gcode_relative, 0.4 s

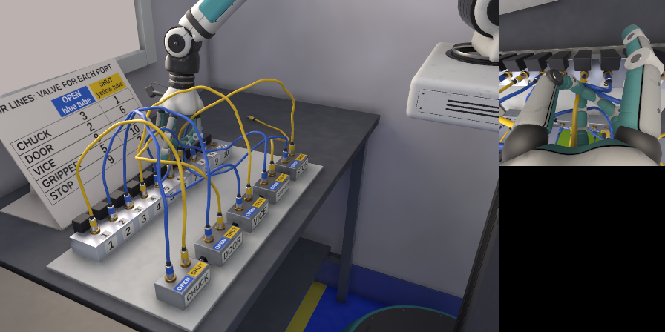R 674 251 966, 4 13 -99, -84 -53 -10, 0, tips 0 -7 133, 89 -29 145, 4 3 131, -6 8 132, -89 -29 146. Base. Camera 51 1040 1442, 42 -77 -47, -88 -47 -1

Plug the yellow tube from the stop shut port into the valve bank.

G91 G1 X-2.4 Y0.7 Z-9.7 A0.0 B-0.4 C0.5 S0.0
